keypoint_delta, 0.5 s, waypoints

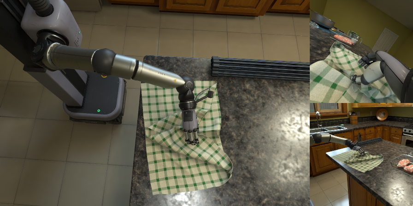R 159 817 146, 34 81 -49, -22 -44 -87, 40, tips 13 13 104, 17 66 106, 4 65 106, -11 66 102. Camera 1767, 0 95 33, 100 0 0

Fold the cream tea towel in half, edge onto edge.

R501506501496497490501506509t500509499i500495499m500497499r500492500
